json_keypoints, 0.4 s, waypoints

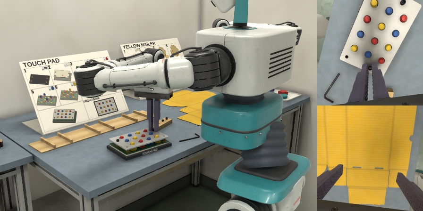R 331 -347 949, 0 0 -100, -97 23 0, 126. L 350 74 873, 0 0 -100, 94 35 0, 9. Base. Camera -446 1027 1354, 60 -74 -30, -78 -63 0
{"right": {"points": [331.6, -347.1, 1069.1, 402.1, -363.9, 949.0, 260.5, -330.1, 949.3]}, "left": {"points": [350.1, 73.5, 992.7, 363.6, 78.7, 872.7, 336.1, 68.4, 872.7]}, "base": [0.0, 0.0, 0.000]}

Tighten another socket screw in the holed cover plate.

{"right": {"points": [331.9, -347.5, 1069.5, 402.3, -363.4, 949.1, 260.5, -330.5, 949.9]}, "left": {"points": [349.8, 72.8, 993.0, 363.5, 73.8, 873.0, 335.6, 72.1, 873.1]}, "base": [-0.1, 0.0, 0.000]}
